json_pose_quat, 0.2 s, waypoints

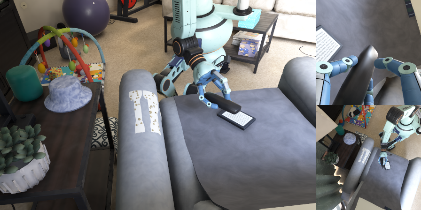R 461 337 569, 42 80 -44, 87 -21 45, 41, tips 0 -31 147, 18 10 144, -29 18 147. Camera 1088 493 1025, -66 -44 -61, -54 84 -3
{"arm": {"position": [0.461, 0.337, 0.569], "rotation": [0.147, -0.586, -0.612, -0.510], "gripper": 0.041, "thumb": [0.000, -0.031, 0.147], "index": [0.018, 0.010, 0.144], "middle": [-0.029, 0.018, 0.147]}}

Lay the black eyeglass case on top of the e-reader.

{"arm": {"position": [0.404, 0.375, 0.531], "rotation": [0.150, -0.583, -0.615, -0.509], "gripper": 0.027, "thumb": [0.000, -0.022, 0.144], "middle": [-0.020, 0.006, 0.144]}}
